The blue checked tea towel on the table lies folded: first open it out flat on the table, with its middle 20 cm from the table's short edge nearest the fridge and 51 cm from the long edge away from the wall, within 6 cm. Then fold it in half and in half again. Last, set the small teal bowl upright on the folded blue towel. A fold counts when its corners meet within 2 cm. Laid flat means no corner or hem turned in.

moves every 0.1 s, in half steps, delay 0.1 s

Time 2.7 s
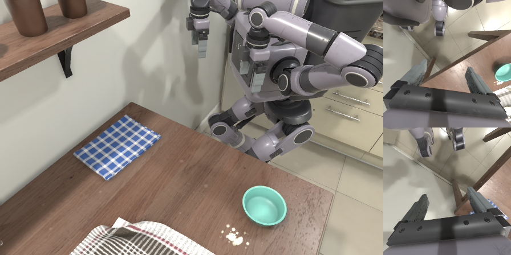C545 R509632485500600500521500402094e507592556 L549631435500600500521500402094e605588391

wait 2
L497498497501496501500
L494496491504488504500
L492492483506480506500
L489490477510472507500
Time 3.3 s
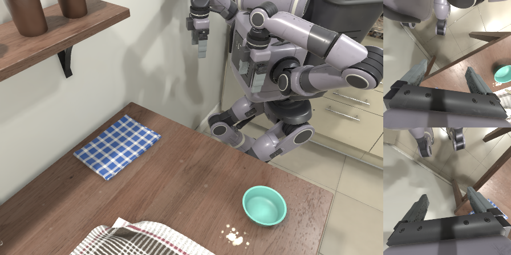C545 R509632485500600500521500402094e507592556 L548631434498600502527503404094e606589390

L486488472513464510500
L483486463515458510500
L482486456518452510500
L481488452523446509500
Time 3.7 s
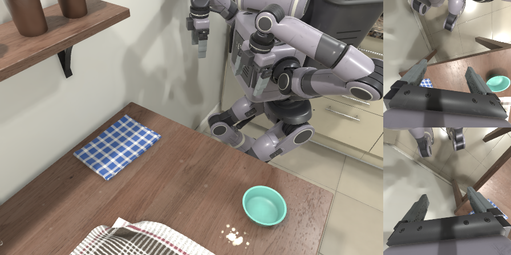C545 R509632485500600500521500402094e507592556 L545628427489599511552515416094e610595387

L479490445527438507500
L479496439530436505500
L477502436533432502500
L472510435537432497500
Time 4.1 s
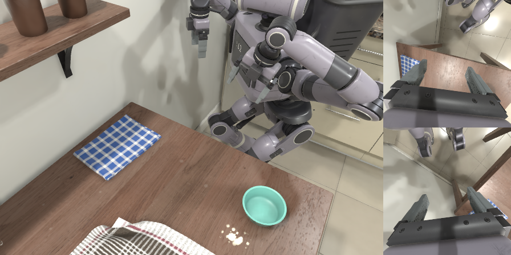C545 R509632485500600500521500402094e507592556 L540626414476594524582533453094e613607381

L468518433542430495500
L465528436545430489500e478580472
L459536444547430482500e471576476
L451544453545432475500e461572480
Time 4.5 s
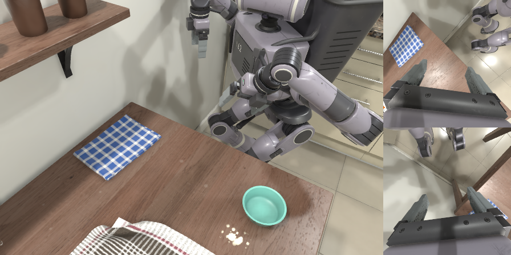C545 R509632485500600500521500402094e507592556 L533630400465585539594533513094e611623374

L444552463546436469500e451572484
Re501498501 L437560475546440464500e438568488
L429560488541444459500e427556491
L418560505537444455500e417552498
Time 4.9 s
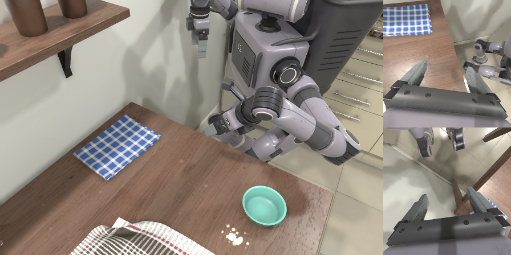C545 R509632485500600500521500402094e507592556 L520641393464578551580498560094e601638371

L415560519532448452500e414538503
L418556530525452448500e409528511
L418550542516454448500e404516516
L419546549508454451500e406506522
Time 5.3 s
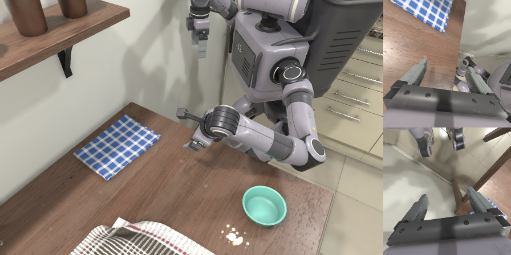C545 R509632485500600500521500402094e507592556 L502654398473578556544458579094e581647371

L422538554500454452500e406494527
L426530556493454453500e409484533
L434522553485456459500e418474536
L439516549479456464500e423462539
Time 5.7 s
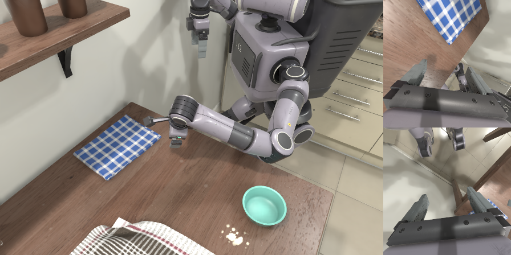C545 R509632485500600500521500402094e507592556 L484662411487588546493453588094e556645380

L446508542476456470500e433458540
Re500498500 L452502536473454476500e439458543
L456498532470456481500e446456545
L462492524469458488500e457460542
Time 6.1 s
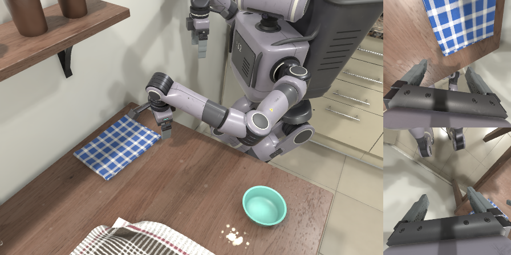C545 R509632485500600500521500402094e507592556 L474663419492596528460472587094e545638387

L464486518469460494500e463458542
L469482514472462497500e471460539
L473480510473466501500e474462537
L477480505477470503500e483468531
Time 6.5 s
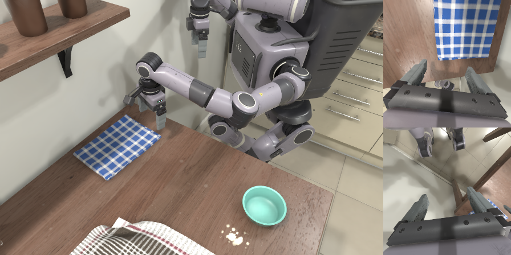C545 R509632485500600500521500402094e507592556 L467660423492600504435492576094e536628396

L482482504482474504500e487472527
L486482503483480506500e488478523
L490486501487486504500e491486517
L494490500491492503500e496488510
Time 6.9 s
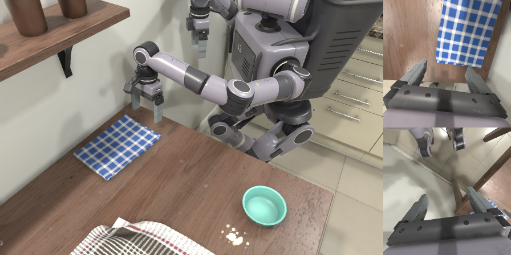C545 R509632485500600500521500402094e507592556 L463656423490599489423499563094e532622402

L497496500496496501500
hold
hold
hold
L496508499
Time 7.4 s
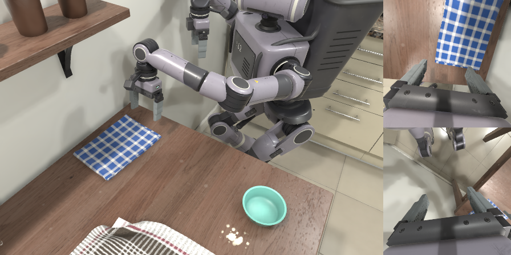C545 R509632485500600500521500402094e507592556 L462655423490598486421500561094e532621404

L490516498503500500500
L480536500504500499500
L469552500504500496500
L463560500506500494500
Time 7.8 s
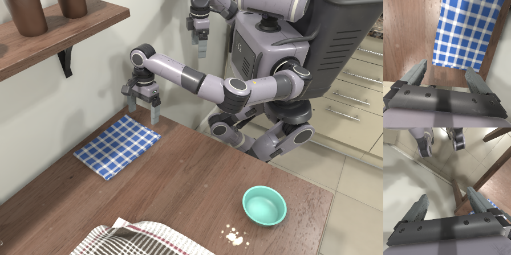C545 R509632485500600500521500402094e507592556 L459661423490599488421500561094e531623405

L463562500506500497500
L463560500506500497500
L466558500506500497500
L477540500
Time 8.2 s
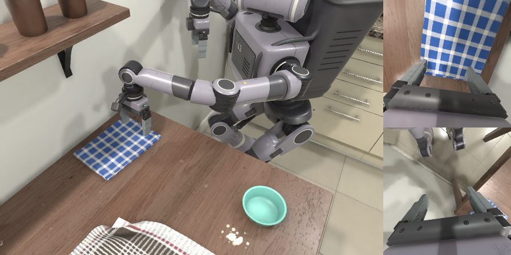C545 R509632485500600500521500402094e507592556 L451674423494600493421500561094e525629413

L487520498501500499500
L494508500
hold
hold
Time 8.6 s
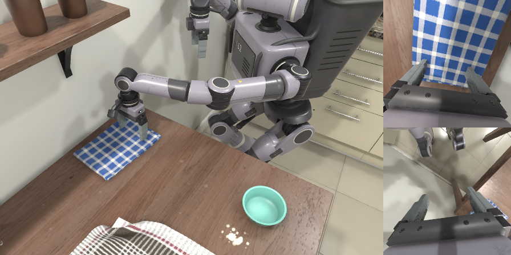C545 R509632485500600500521500402094e507592556 L448679423495600494421500561094e522632419

hold
hold
L500504500
L499508501
L499510501
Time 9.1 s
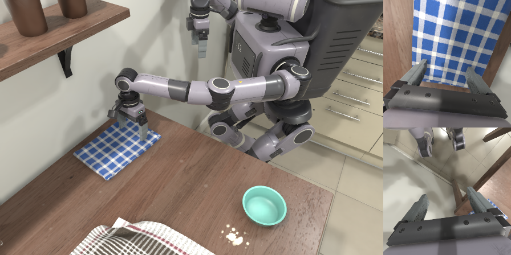C545 R509632485500600500521500402094e507592556 L448679423495600494421500561094e522632418

L500510500
L500512500
L500512500
L500512500499500501500
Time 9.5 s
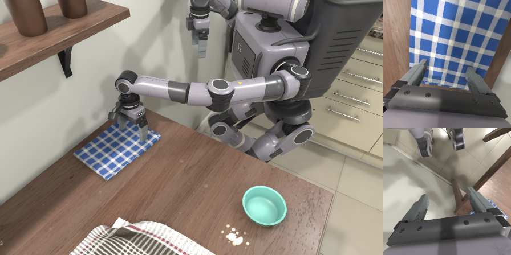C545 R509632485500600500521500402094e507592556 L448681423495600494421500561094e522633418

L500500500500500500500
hold
hold
hold
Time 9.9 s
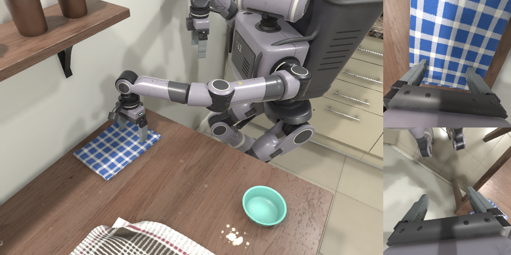C545 R509632485500600500521500402094e507592556 L448681423494600494421499561094e522633418

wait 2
L500502500
L500506500
L503508497500502500500
L510508493501504499500
L523510483501512496500
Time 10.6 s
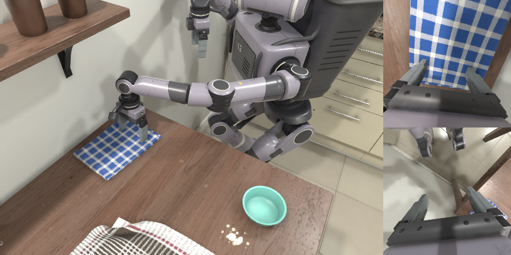C545 R509632485500600500521500402094e507592556 L448681423494600494421499561094e523633417

L541512471504522493500
L557512458506530492500
L563512452506532492500
L563512452504534493500
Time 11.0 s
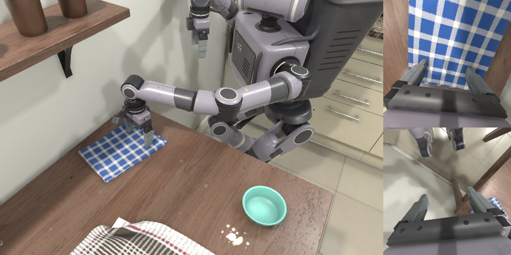C545 R509632485500600500521500402094e507592556 L456681418496600498431498572094e528634406

L566512450501534493500
L566512447500534494500
L564512445500536497500
L563512447500536497500
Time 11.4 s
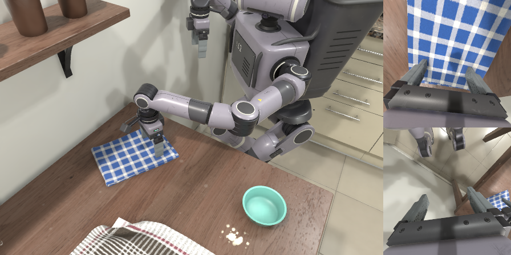C545 R509632485500600500521500402094e507592556 L468681408498600500451499587094e539635392

L561512445500536497500
L558512445500534497500
L560512444500536497500
L558512445501536496500
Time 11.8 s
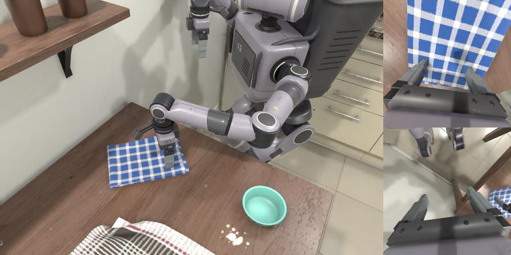C545 R509632485500600500521500402094e507592556 L481681397498600501475499597094e552636382

L557512444501534496500
L554512444500534497500
L553512445500536497500
L553512445500536497500
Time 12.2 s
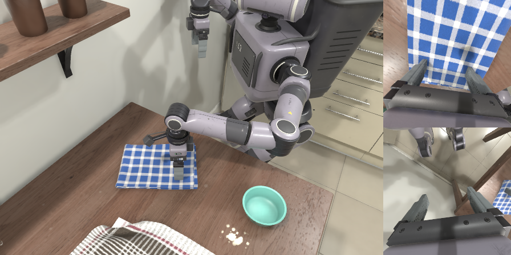C545 R509632485500600500521500402094e507592556 L492681386498600501501499600094e563636376

L551512444500534497500
L550512445501534496500
L549512447501536496500
L547512445500536497500
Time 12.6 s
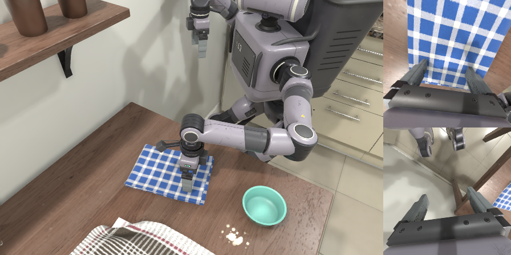C545 R509632485500600500521500402094e507592556 L502681375499600501527500596094e574637372

L546512447501534499500
L539512454503528497500
L526512469501518496500
L517512483500510497500
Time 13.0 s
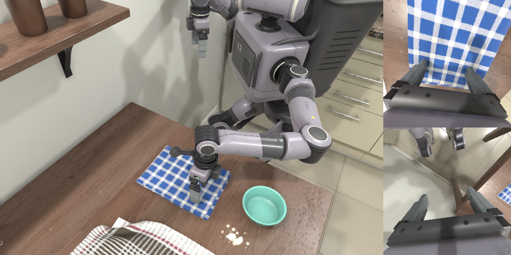C545 R509632485500600500521500402094e507592556 L510681365498600501550500587094e582637371

hold
L506512494
hold
hold
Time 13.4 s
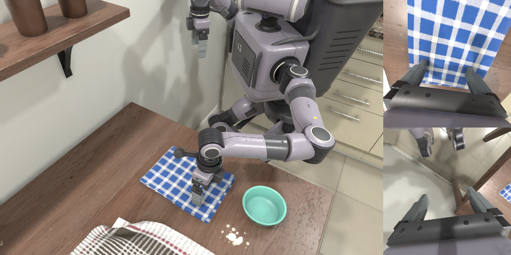C545 R509632485500600500521500402094e507592556 L512681363498600500554501584094e583637371

L501496499501498499490
L504490496500494497490
L502480490500480497490
L497470486500462497460
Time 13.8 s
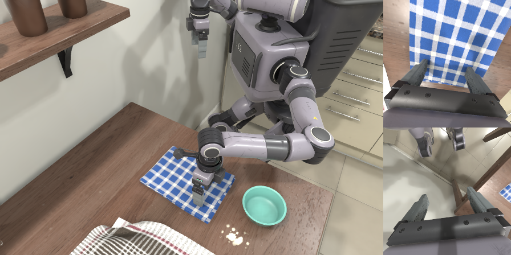C545 R509632485500600500521500402094e507592556 L512680363500600500551500586084e583637371

L493476482501446499460
L493490479500434500460
L496496476499430499460
L495496477499430499460
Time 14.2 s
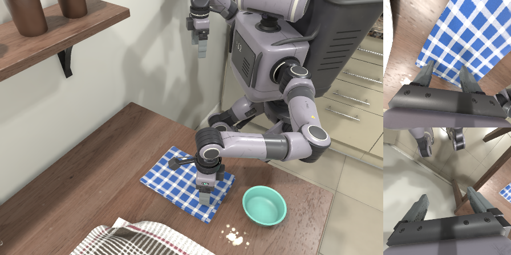C545 R509632485500600500521500402094e507592556 L511676358500600501510499599048e580636371

L493496476499430499500
L495496474499428499500
L493496476497428500500
L493496476497428500500
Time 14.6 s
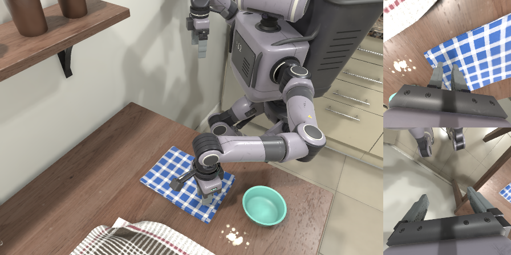C545 R509632485500600500521500402094e507592556 L510675353500600502458499591023e577636372

L493496476500430500500
L495496477500436500500
L496498484499454499500
L497500491499474499500
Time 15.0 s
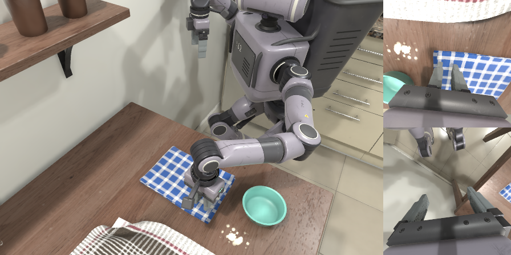C545 R509632485500600500521500402094e507592556 L508674348500600502420499560023e574636372

L500500497500490500500
hold
L500500500500500500500
hold
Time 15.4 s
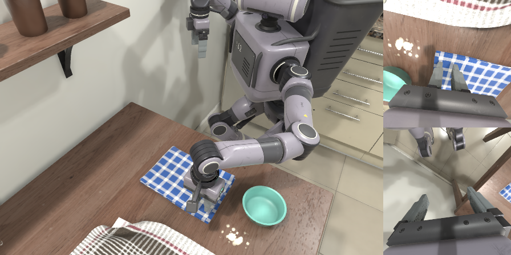C545 R509632485500600500521500402094e507592556 L508674347500600502415499553023e573635372

hold
L500504500
L500510500
L501512499497500500500
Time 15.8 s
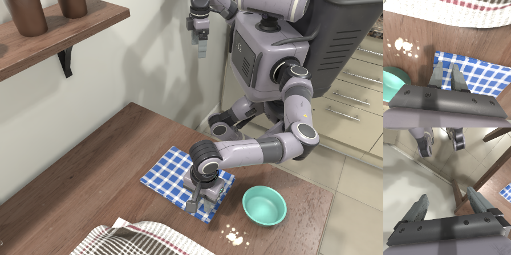C545 R509632485500600500521500402094e507592556 L508674347500600502415499553023e573636373

L500512497
L499512499
L499512499
L500510500
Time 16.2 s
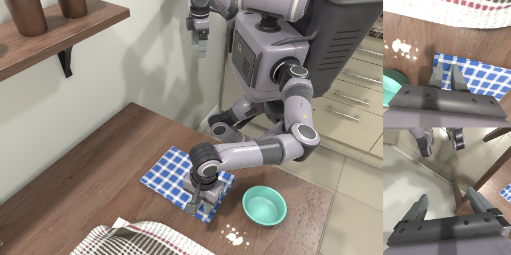C545 R509632485500600500521500402094e507592556 L508677347500600501415500553023e574636372

L501512499e503496500
L499512499
L499510499497500500500
L500512500
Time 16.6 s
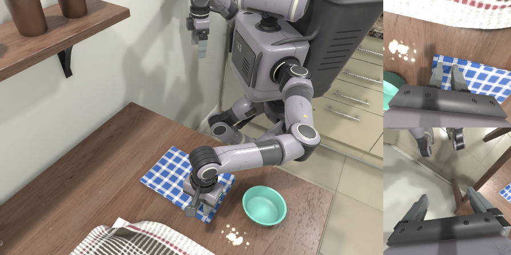C545 R509632485500600500521500402094e507592556 L508680347500600501415500553023e574636372

L501512499
L500512500
L500512500
L500500500
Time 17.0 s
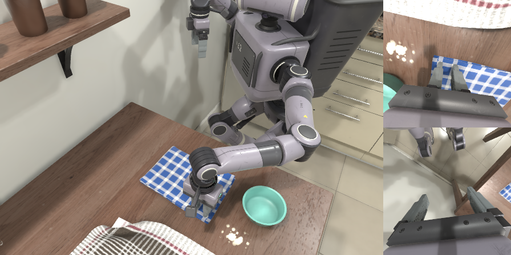C545 R509632485500600500521500402094e507592556 L508681347499600499415500553023e575637372

hold
hold
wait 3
L501502499
hold
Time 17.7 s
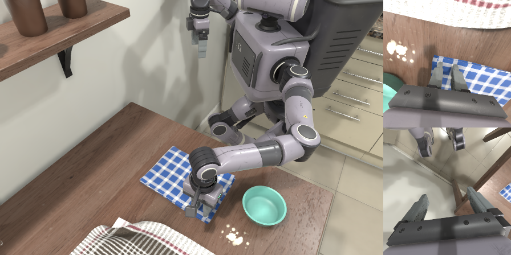C545 R509632485500600500521500402094e507592556 L508681347500600499415500553023e574637372

L500504500
hold
hold
hold
L501504499501500499494
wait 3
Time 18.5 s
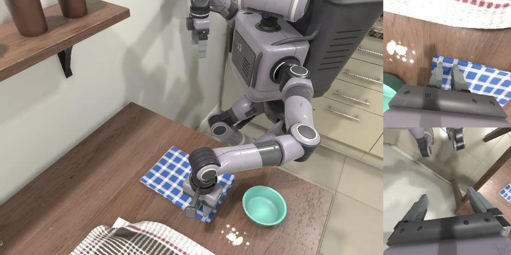C545 R509632485500600500521500402094e507592556 L508681347500600500415500553023e574637372

L500506500
L500506500500500500494
L500504500
L501504499500500500496
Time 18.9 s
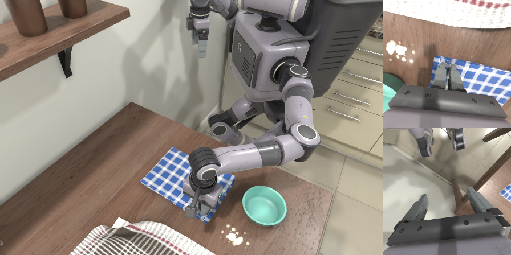C545 R509632485500600500521500402094e507592556 L508681347500600500415500553012e574637372

hold
L501506499500500500497
hold
L501504499
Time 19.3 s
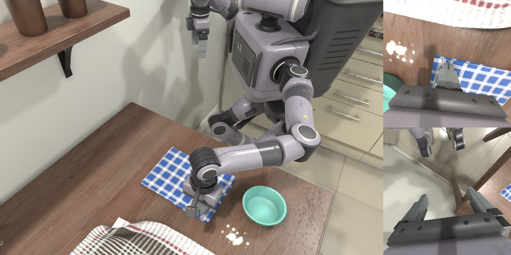C545 R509632485500600500521500402094e507592556 L508681347499600500416500554002e575637372

hold
L501504499500500497497
hold
L500506500
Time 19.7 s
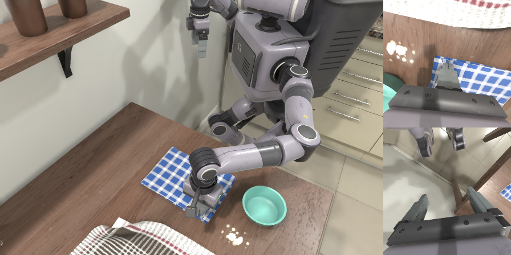C545 R509632485500600500521500402094e507592556 L508681347500600500416500554002e574637372

L500506500500500500504
hold
hold
hold
hold
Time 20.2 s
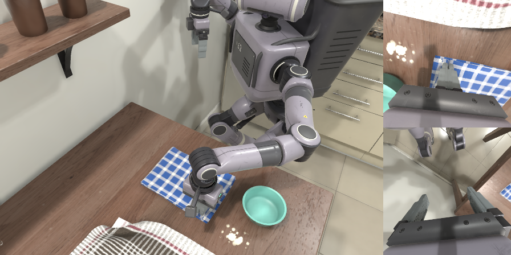C545 R509632485500600500521500402094e507592556 L508681347500600499416500554002e574637372

hold
L499496501
L496486501
L489464506
L480442511
L470436518
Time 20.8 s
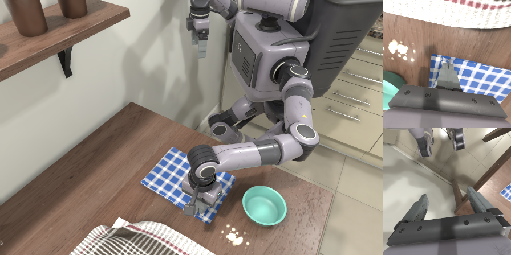C545 R509632485500600500521500402094e507592556 L507678347500600500416500554002e573636373

L466442522501500499500
L474460517
L484478510
L494492503
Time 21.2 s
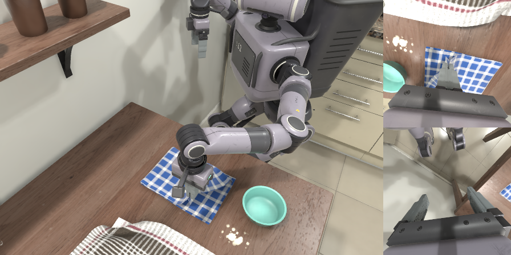C545 R509632485500600500521500402094e507592556 L500665351501600500416500554002e565631375

hold
L500500500
hold
L499500501
L493494504500502500500
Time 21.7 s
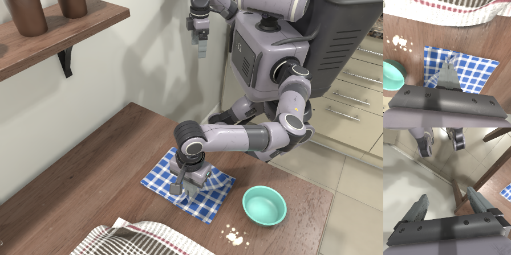C545 R509632485500600500521500402094e507592556 L500664352501600500416500554002e564631376

L483484511500504500500
L460464525500510503500
L440448539500516503500
L430444546497520503500
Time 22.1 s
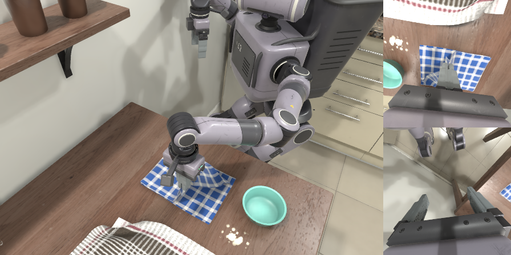C545 R509632485500600500521500402094e507592556 L493659356499600501419499558002e559629378

L426450547494520506500
L416462552491520511500
L410474554487518518500
L410482554487520521500
